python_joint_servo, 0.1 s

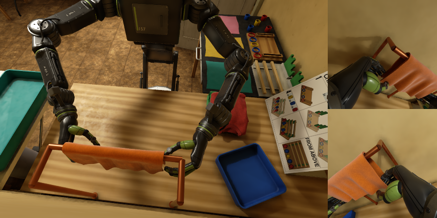R joints 93 36 -107 70 35 0 143, 720 -99 299, 30 91 -29, 95 -31 0, 26, tips 15 26 124, 21 67 125, 4 68 125, -13 68 122, -28 70 109. L joints 72 37 -67 65 102 -19 50, 730 144 307, 30 -92 -26, -95 -31 0, 26, tips 15 -26 124, 21 -67 125, 4 -67 126, -13 -68 122, -28 -70 110. Torso joints 443. Base. Camera 850 145 812, -51 -6 -86, -11 99 0
right.servo_j([1.622, 0.624, -1.862, 1.230, 0.604, 0.002, 2.487])
right.gripper.move(0.026)
right.move_thumb(0.015, 0.026, 0.124)
right.move_index(0.021, 0.067, 0.125)
right.move_middle(0.004, 0.068, 0.125)
right.move_ring(-0.013, 0.068, 0.122)
right.move_little(-0.028, 0.070, 0.109)
left.servo_j([1.263, 0.654, -1.176, 1.142, 1.785, -0.328, 0.876])
left.gripper.move(0.026)
left.move_thumb(0.015, -0.026, 0.124)
left.move_index(0.021, -0.067, 0.125)
left.move_middle(0.004, -0.067, 0.126)
left.move_ring(-0.013, -0.068, 0.122)
left.move_little(-0.028, -0.070, 0.110)
torso.move(0.443)
base.move(0.000, 0.000, 0.000)

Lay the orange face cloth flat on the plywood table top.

right.servo_j([1.628, 0.611, -1.875, 1.211, 0.611, 0.011, 2.493])
right.move_index(0.021, 0.068, 0.125)
right.move_middle(0.004, 0.067, 0.125)
left.move_index(0.021, -0.068, 0.125)
left.move_middle(0.004, -0.068, 0.126)
